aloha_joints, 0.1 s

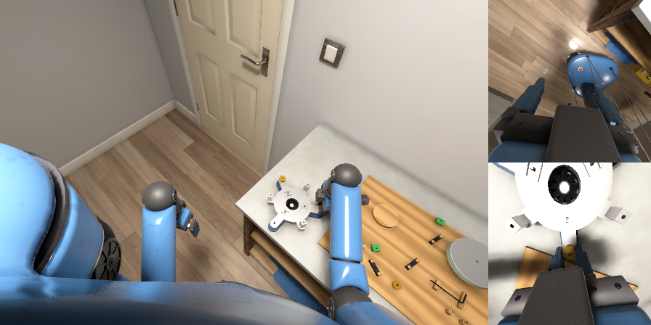R joints -10 10 95 0 -105 -90, 492 -144 59, 0 0 -100, 98 18 0, 25. L joints 21 -23 137 0 -114 -21, 264 287 110, 0 0 -100, 0 -100 0, 94. Torso joints 783. Base. Camera 98 22 836, 53 17 -83, 31 -95 0
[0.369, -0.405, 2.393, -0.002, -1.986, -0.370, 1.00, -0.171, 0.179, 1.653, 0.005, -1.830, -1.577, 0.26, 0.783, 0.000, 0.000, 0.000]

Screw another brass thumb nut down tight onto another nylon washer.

[0.369, -0.405, 2.392, -0.002, -1.986, -0.370, 1.00, -0.171, 0.178, 1.657, 0.003, -1.831, -1.071, 0.00, 0.783, 0.000, 0.000, 0.000]
